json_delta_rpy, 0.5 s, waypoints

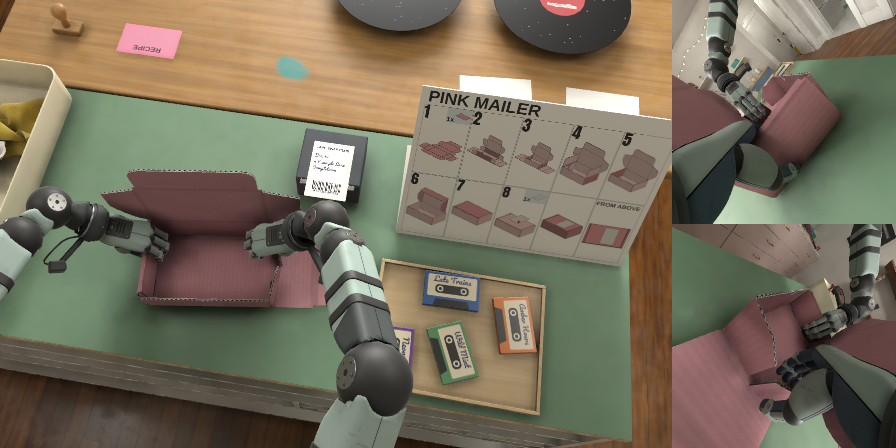R 612 -152 35, 19 2 -98, -7 100 0, 36, tips 13 15 104, 18 64 105, 4 63 105, -11 63 102. L 607 71 20, -3 -20 -98, 9 98 -20, 6, tips 13 -32 103, 17 -51 104, 4 -50 104, -11 -50 101. Base. Camera 224 -263 1100, 38 0 -92, 1 -100 1

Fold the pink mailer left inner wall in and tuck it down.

{"right": {"position": {"x": 1.7, "y": -0.1, "z": -0.5}, "thumb": {"thumb_x": 0.1, "thumb_y": -0.3, "thumb_z": -0.2}, "index": {"index_x": 0.0, "index_y": 0.1, "index_z": 0.0}, "middle": {"middle_x": 0.0, "middle_y": -0.1, "middle_z": 0.0}, "ring": {"ring_x": 0.0, "ring_y": 0.1, "ring_z": 0.0}}, "left": {"position": {"x": 0.1, "y": 0.1, "z": 0.1}, "rotation": {"roll": -0.2, "pitch": 0.0, "yaw": 0.0}, "grip": 0.00, "thumb": {"thumb_x": 1.3, "thumb_y": -8.2, "thumb_z": -3.1}, "index": {"index_x": -0.3, "index_y": 3.3, "index_z": -1.1}, "middle": {"middle_x": 0.1, "middle_y": 2.1, "middle_z": -0.8}, "ring": {"ring_x": 0.0, "ring_y": 0.3, "ring_z": -0.1}}, "base": {"forward": 0.0, "left": 0.1, "turn_left": 0.0}}
